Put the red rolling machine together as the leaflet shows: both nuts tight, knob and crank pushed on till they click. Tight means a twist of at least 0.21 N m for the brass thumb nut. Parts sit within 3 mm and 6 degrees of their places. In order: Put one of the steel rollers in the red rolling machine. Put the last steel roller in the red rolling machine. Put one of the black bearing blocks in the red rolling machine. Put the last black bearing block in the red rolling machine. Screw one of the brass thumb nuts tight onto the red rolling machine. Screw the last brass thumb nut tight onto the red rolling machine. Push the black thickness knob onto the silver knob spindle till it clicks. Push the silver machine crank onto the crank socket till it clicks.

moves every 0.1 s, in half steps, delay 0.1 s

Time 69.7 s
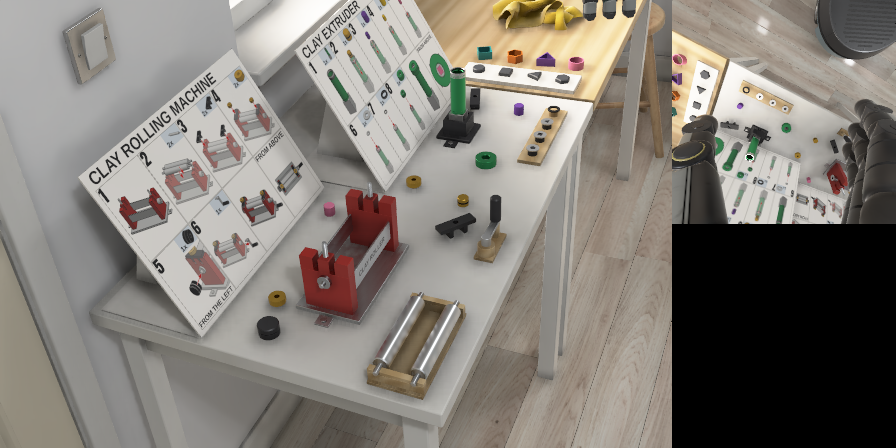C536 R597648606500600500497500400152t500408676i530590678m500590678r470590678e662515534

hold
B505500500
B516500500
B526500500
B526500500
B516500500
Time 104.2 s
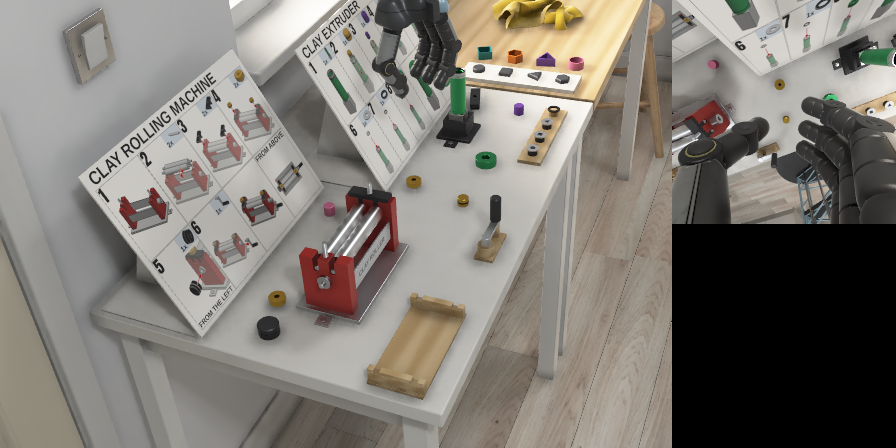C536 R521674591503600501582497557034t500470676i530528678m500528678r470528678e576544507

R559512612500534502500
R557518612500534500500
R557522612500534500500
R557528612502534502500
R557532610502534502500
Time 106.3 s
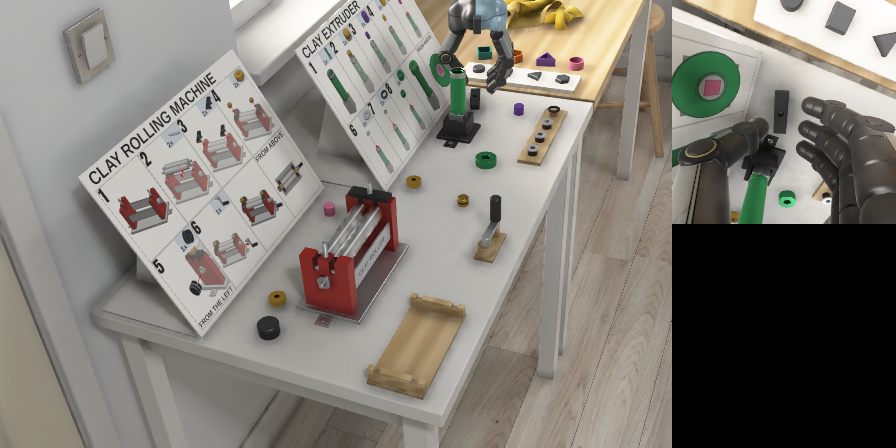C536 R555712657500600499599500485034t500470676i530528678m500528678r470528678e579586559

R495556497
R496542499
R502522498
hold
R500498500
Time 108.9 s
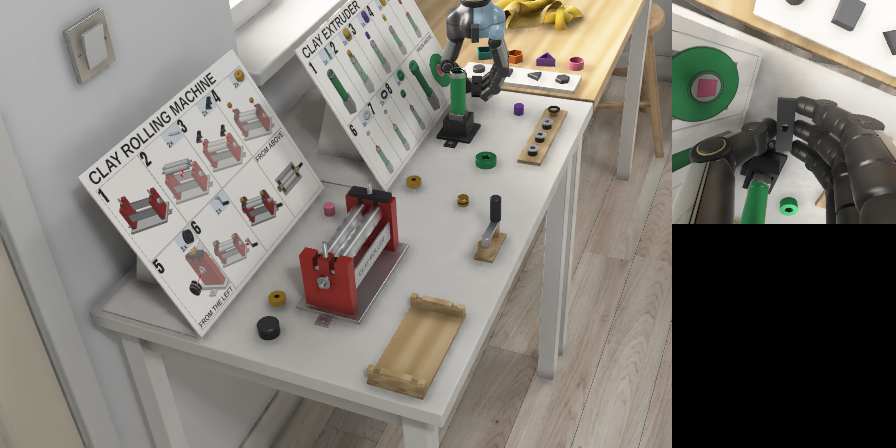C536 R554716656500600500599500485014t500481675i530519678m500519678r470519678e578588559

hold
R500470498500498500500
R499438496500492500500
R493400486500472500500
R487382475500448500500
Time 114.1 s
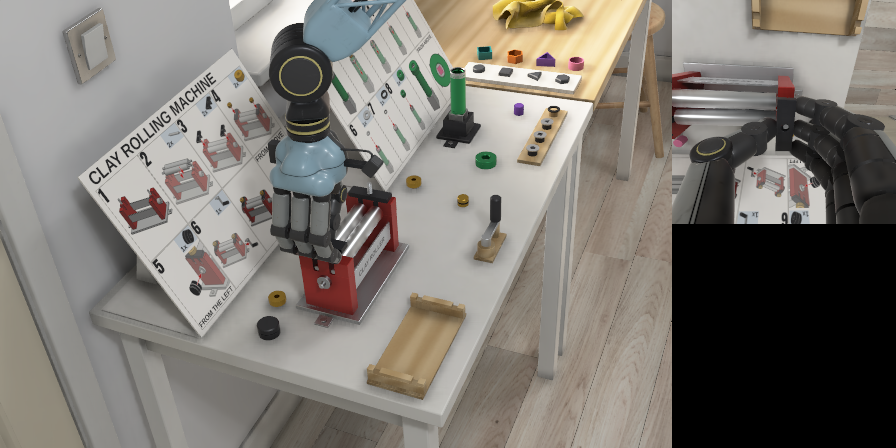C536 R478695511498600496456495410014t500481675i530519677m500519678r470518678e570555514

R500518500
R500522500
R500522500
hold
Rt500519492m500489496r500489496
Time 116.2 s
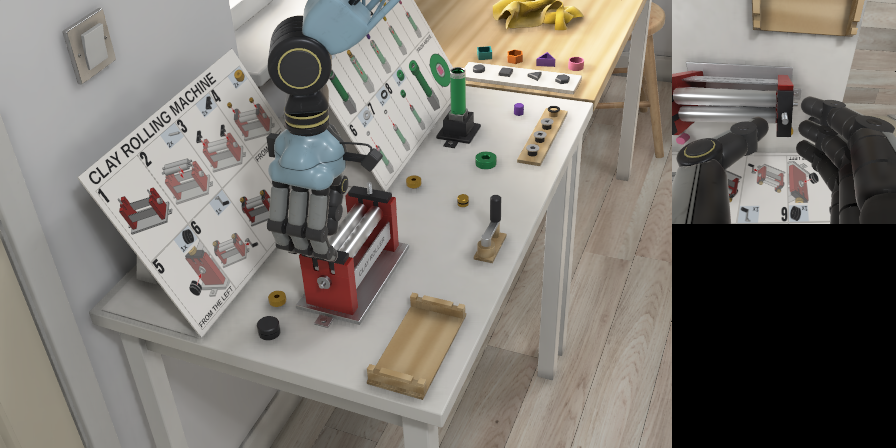C536 R478693511498600495456495410035t500469676i530528678m500528678r470528678e571553514

R500500500t500501500
hold
Rt500492504i500514504m500509503r500513503
Rt500471507i500544504m500529506r500545504
Rt500450503i500577490m500546503r500577490
Rt500449497i500578477m500546497r500578477
Rt500462493m500535494
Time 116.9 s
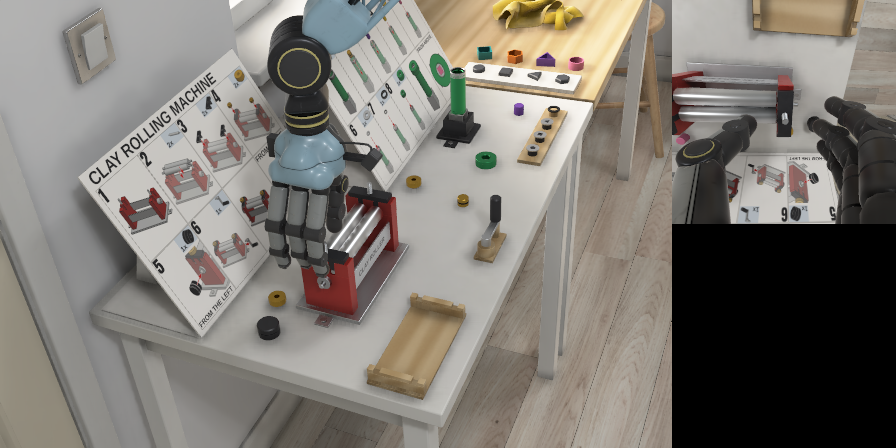C536 R478693511499600495456495410104t500436683i530587679m500564684r470587679e571554514

Rt500480494
Rt500491497i500507494r500509493
Ri500505496m500503499
R502496502t500500499m500499499
R506480511t500504500m500495500
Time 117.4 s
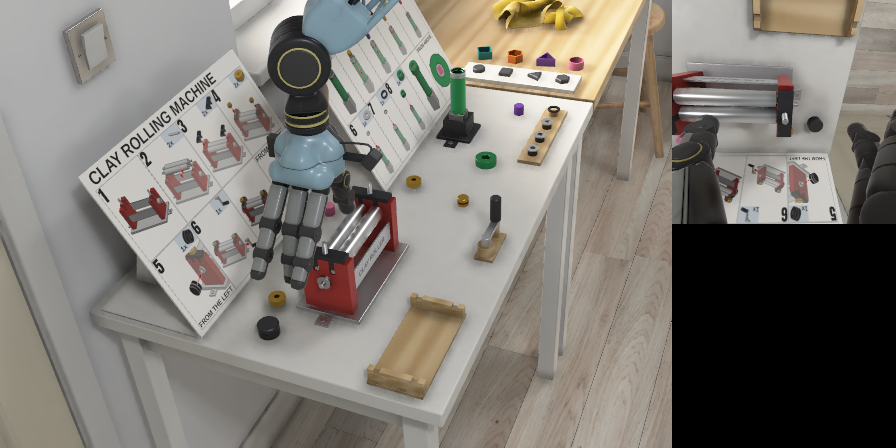C536 R478693511499600495456495410152t500409676i530622659m500590678r470624658e571554514

R513462527t500508500m500492500
R529454559500496500500t500509500m500490500
R541456586500494500500t500510500m500490500
R552466607502492498500t500509500m500490500
R553472611502490498500t500507500m500490500
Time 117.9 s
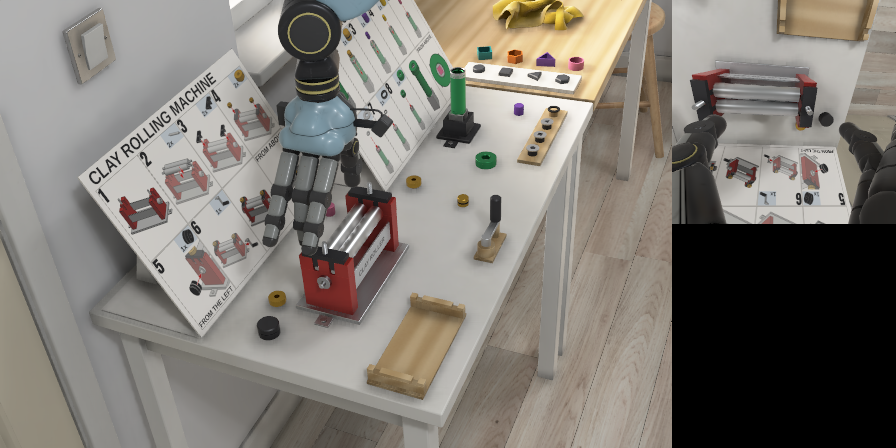C536 R483684522498600495458495409135t500419677i530625657m500577678r470623658e578547519

R555482609502490498500t500506499m500489500
R555484611500492498500t500506499m500489500
R555490611500492498500t500507499m500489500
R552498613502492498500t500508500m500489500
R553510611502492498500t500508500m500489500
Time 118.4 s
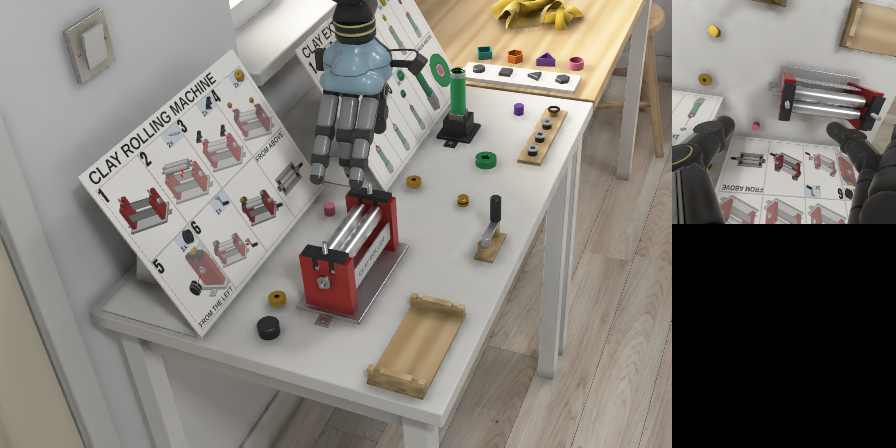C536 R499679554499600497467497406106t500431676i530625657m500559678r470623659e592543535

R553522609502490498500t500509500m500488499
R550542602502490498500t500509500m500488494
R546562593502492500500t500509500m500488489
R535584577504492501500t500509500m500490486
R528600561504492501500t500509500m500491488
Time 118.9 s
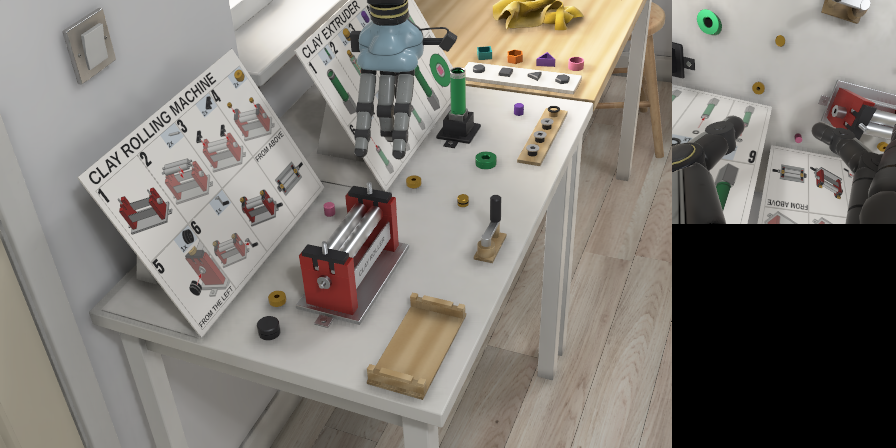C536 R513690581500600498475498403074t500442676i530625657m500540670r470623659e596550549

R519610539502492500500t500509498m500497493
R512610523502494500500t500510493m500497497
R504588509t500511488m500497499
R500560500502498500500t500511484
R500528498t500510488
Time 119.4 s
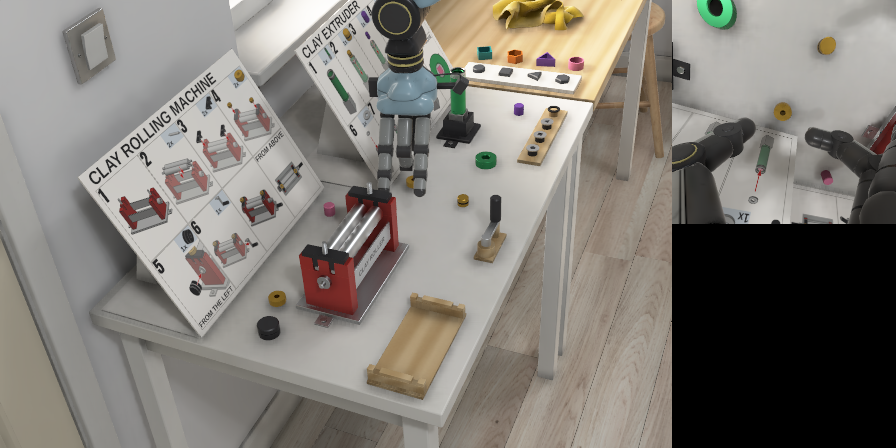C536 R516714588500600499480499402053t500456670i530625657m500533660r470623659e591564556

Rt500505498m500497499
Rt500502504i500496503m500490496r500499501
Rt500496502i500500499m500501500r500502498
Rt500500497i500501499m500503501r500502498
Rt500502496
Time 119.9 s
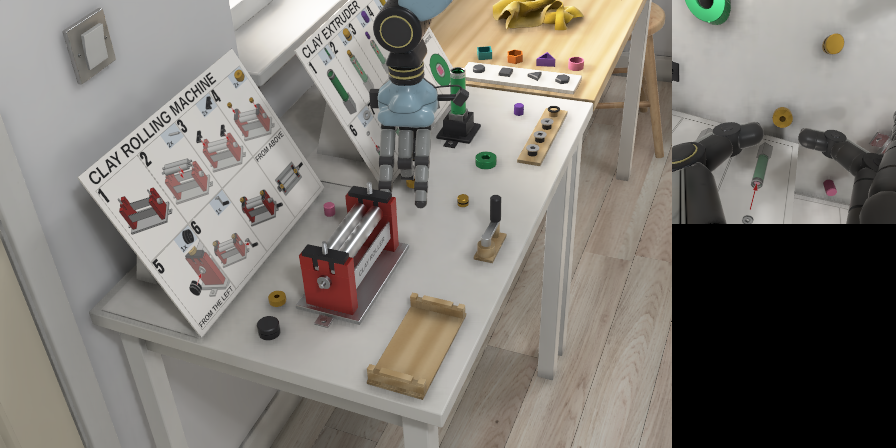C536 R516718588500600500481500402038t500465662i530622659m500526658r470623659e590566557

R500502500t500500499m500499500r500502498
R500516498t500503499i500495505m500491497r500499501
R498532498502500500500t500500499i500501500m500501500r500502498
R498544498t500502498i500500499m500501500
R498546498t500503500i500502498m500500502r500503497
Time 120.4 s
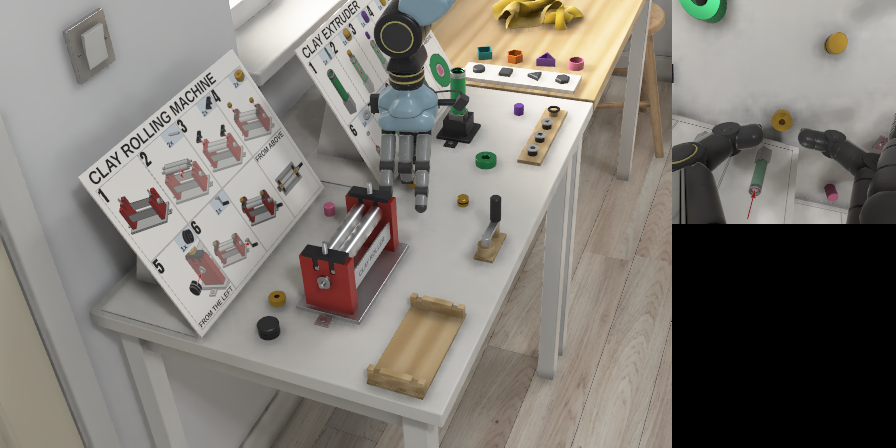C536 R516721588500600500481500402036t500466658i530623659m500525658r470622660e589568557

R500536498t500506500m500494501
R500524498t500509500m500491501
R500510500t500511500m500495500
Rt500509500m500495500
Rt500497500i500502498m500498500
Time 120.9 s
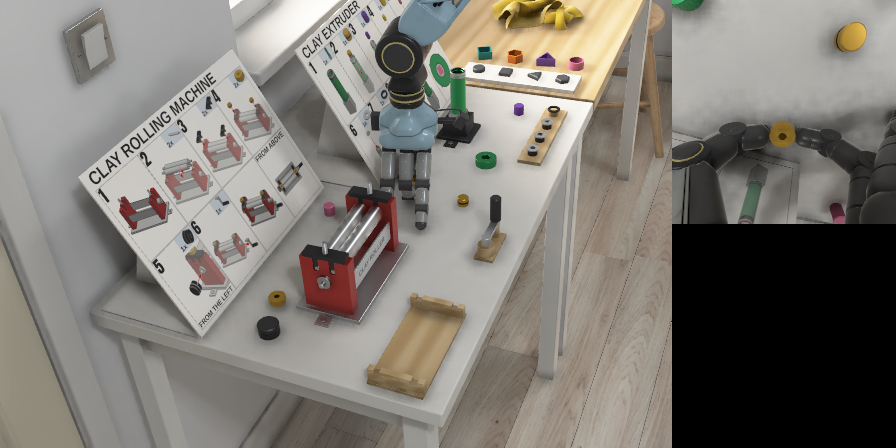C536 R516728588500600500481500402024t500475658i530622659m500522660r470621660e586572558

Rt500497499i500499500m500494498r500501499
Rt500499498i500495504m500492496r500496503
Ri500492506m500493497r500492506
R502498500t500505499i500491507m500492498r500491507
R502490502i500491507m500493498r500491507
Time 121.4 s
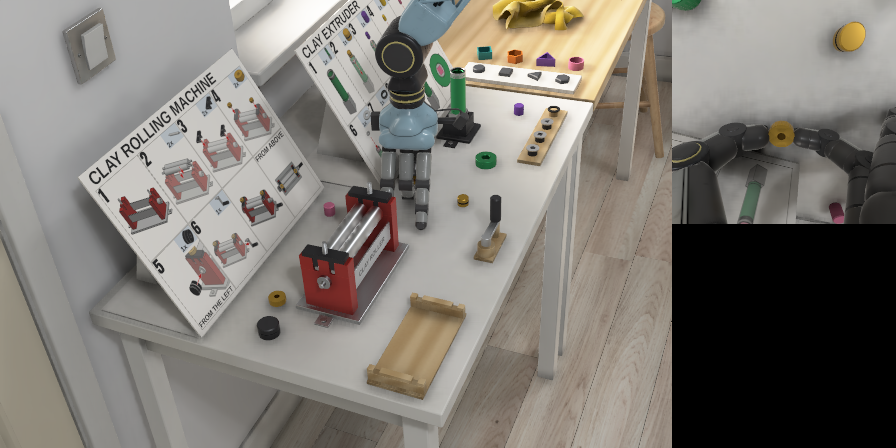C536 R516728587499600499481499402023t500472657i530619662m500519659r470619662e587573559

R504478503i500493505
R502470500t500505498r500496503
R500474500m500492497
hold
R500498500
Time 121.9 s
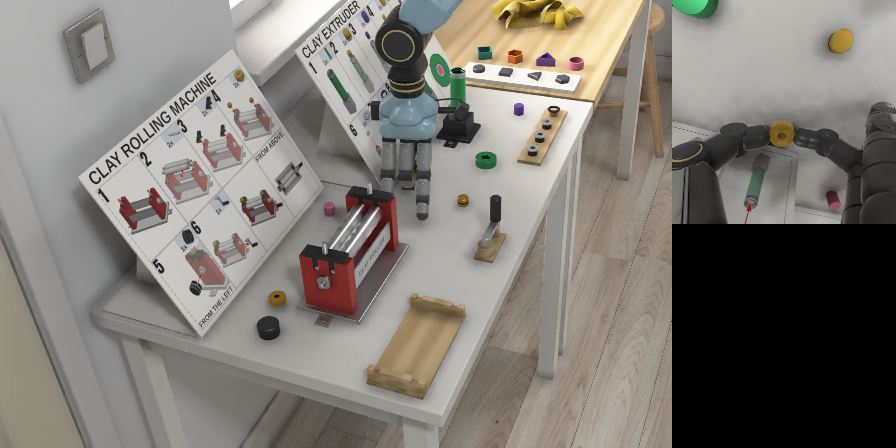C536 R516723588500600500481500402022t500473657i530605672m500519660r470608670e588569557

hold
hold
hold
R500472500500498500500
R498438498500492500500
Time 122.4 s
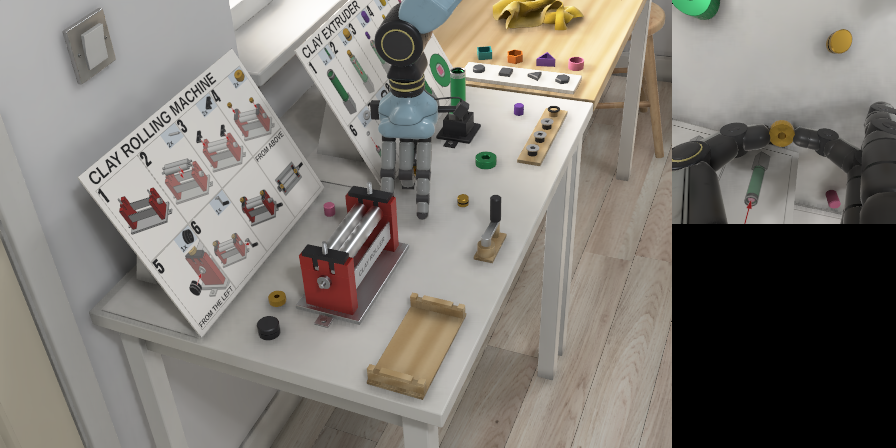C536 R516722588500600500481500402022t500473657i530604673m500519660r470608670e589567557

R499400496500478500500
R499382494500466500500
R494370489498460500500
R490368478498456498500
R483374464498456498500
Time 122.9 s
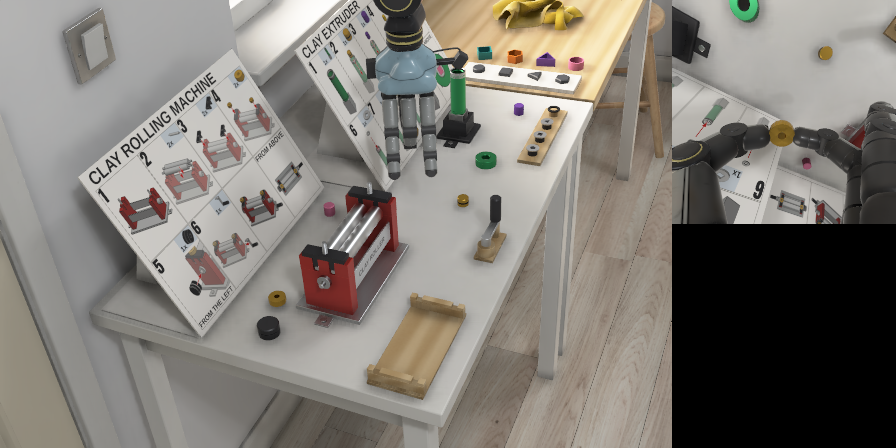C536 R515698586499600501502501400022t500473657i530604673m500519660r470608670e598554554

R474386446498456498500
R465422423498456500500
R455466401500458500500
R449512389500458498500
R449542389500456498500
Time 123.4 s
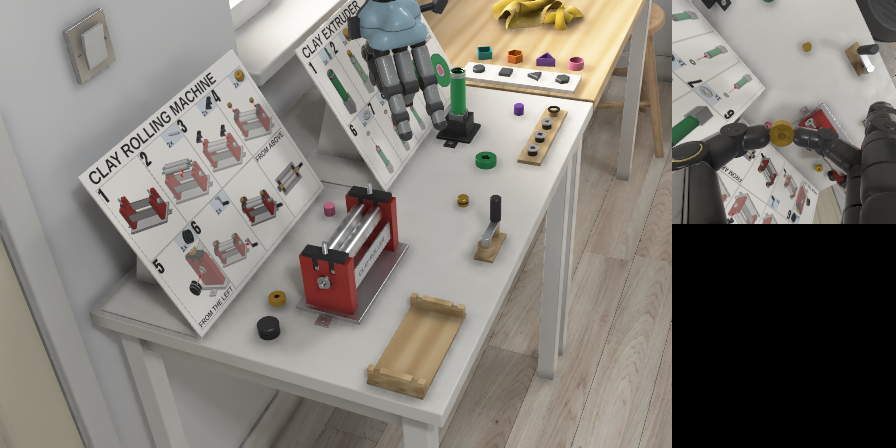C536 R508674570499600500541501409022t500473657i530604673m500519660r470608670e603543546

R454566399498460500500
R461576412498466500500
R475572444500478500500
R487558473500490502500
R499530494
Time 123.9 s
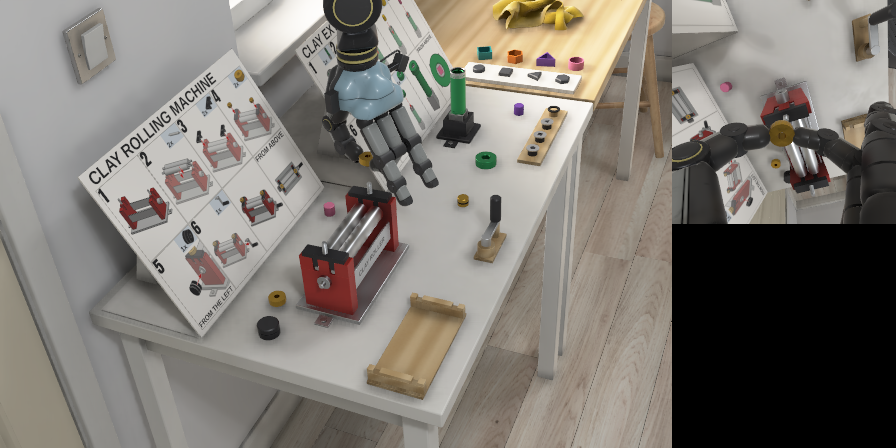C536 R497690546501600500568500427022t500473657i530604673m500519660r470608670e589552542

R502510500
R500498500500500500500
R500498500
hold
hold
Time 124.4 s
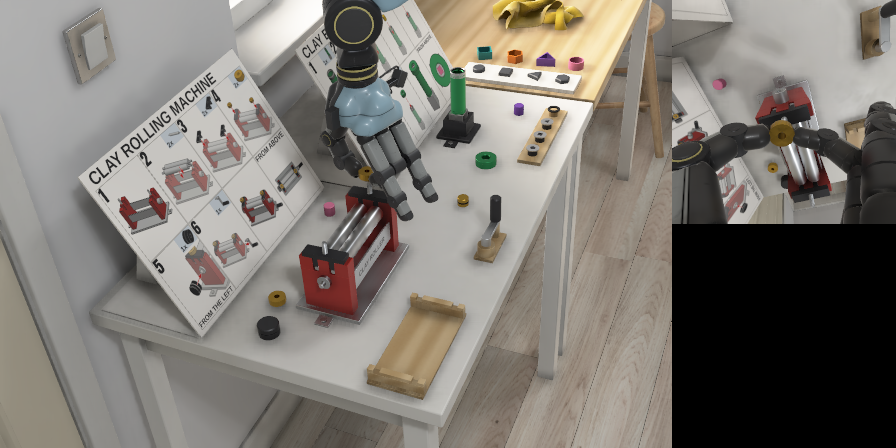C536 R496694545500600500569500428022t500473657i530604673m500519660r470608670e587554543

R500502498500498502500
R503504496
R503506496
R500506498
R498508498
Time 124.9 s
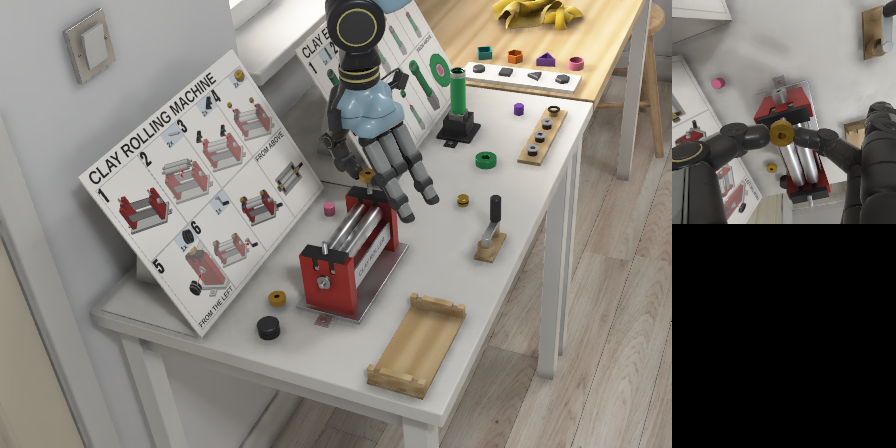C536 R497695545499600500570500428022t500473657i530604673m500519660r470608670e587554543

R498508498
R498508498
R500510500
R502512502t500503500i500504498m500494497
R502512500t500501500i500506496m500496497r500502499
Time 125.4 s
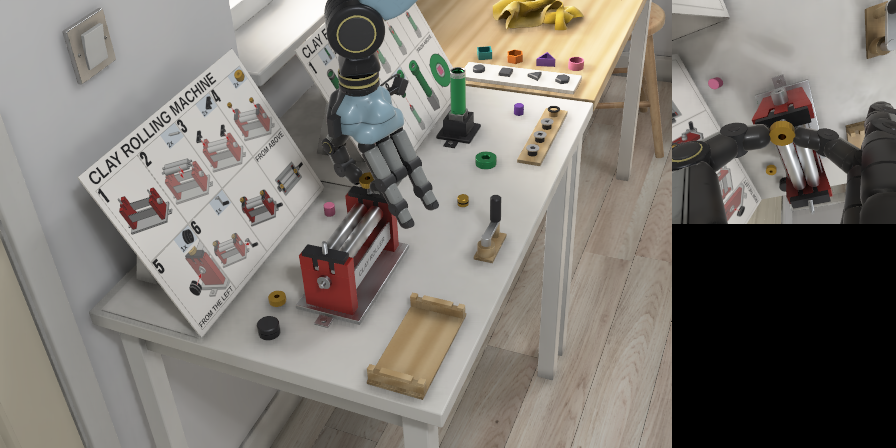C536 R496697545499600500570500428022t500474657i530604673m500519660r470608670e586555543

R500510500i500507495r500504497
R498508500m500495498r500505497
Rt500502499i500502498
Rt500503500i500499501m500494498
Rt500503499i500496503m500493497r500499501
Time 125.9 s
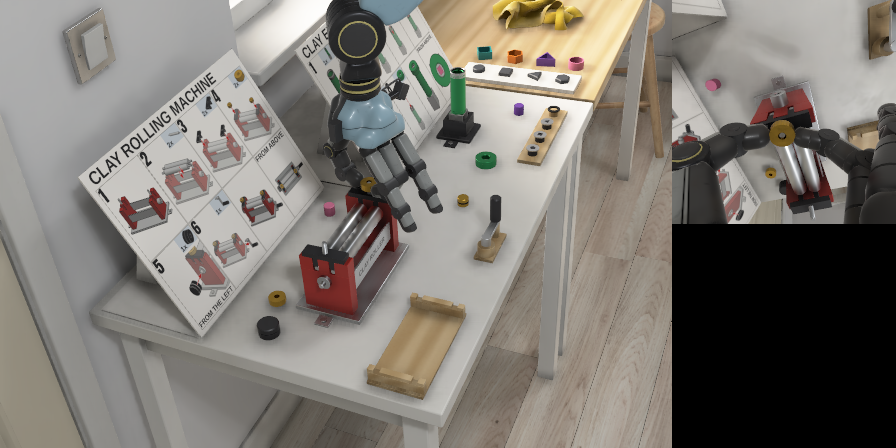C536 R497699545499600500570500428023t500473658i530611668m500520659r470612667e586556544

Rt500504499i500494503m500492497r500495503
R500502500498506500500t500505498i500499500m500490495r500496503
R500502500498540500500t500509496i500500499m500484492r500499501
R500502500500578500500t500513495i500495502m500479489r500498501
R500500500500598500500i500492504r500499500
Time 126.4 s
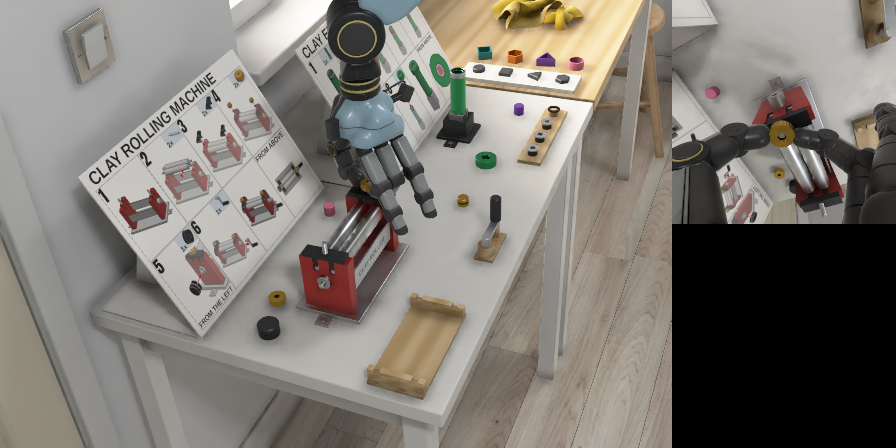C536 R497699545499600499555499416021t500474657i530607670m500518659r470610669e585556543

R500500500498600500500t500513495i500492504
R502500500498600500500i500493504
R502500498500602498500t500513494r500505497
R505500497500604498500
R505500495500606500500
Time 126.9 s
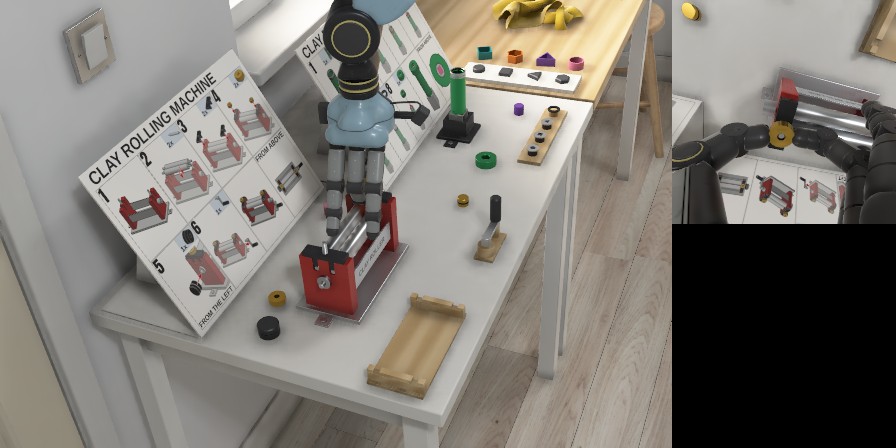C536 R496699546499600499457499410021t500474658i530596676m500518659r470606672e580551529

R505500495500606500500
R506500493498604500500
R506500491498604498500
R506500491500606498500
R504500491500606498500
